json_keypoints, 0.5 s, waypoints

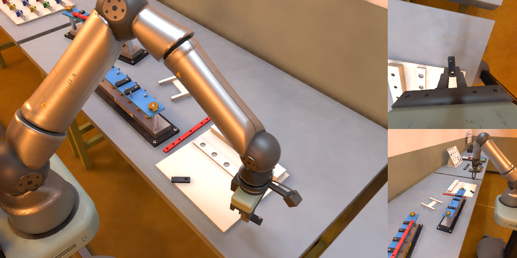R 392 -340 68, 1 -1 -100, -97 -26 -1, 16. Camera 24 -569 782, 46 52 -72, 75 -66 -1
{"arm": {"points": [390.9, -339.0, 188.4, 409.0, -335.1, 68.5, 374.7, -344.2, 68.3]}}

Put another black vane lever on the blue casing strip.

{"arm": {"points": [402.3, -197.2, 226.8, 412.1, -200.9, 106.8, 392.8, -194.5, 106.7]}}
